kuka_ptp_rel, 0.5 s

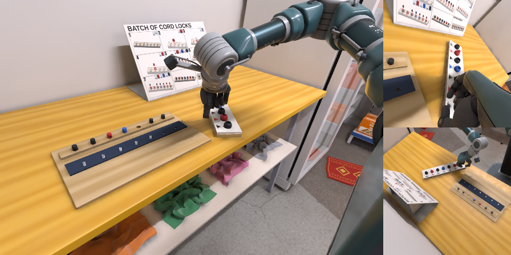R joints 115 44 -115 123 -107 99 -48, 475 -181 70, -1 0 -100, 54 -84 0, 6, tips 18 31 107, 18 62 108, 7 43 74, -10 40 66, -22 39 60. Torso joints 529. Base. Camera 138 249 367, 57 -62 -53, -71 -70 4

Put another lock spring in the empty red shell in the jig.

PTP_REL {A1 -1.24, A2 -3.35, A3 1.46, A4 -2.04, A5 -5.85, A6 -9.36, A7 -15.42}
GRIP(6.7)
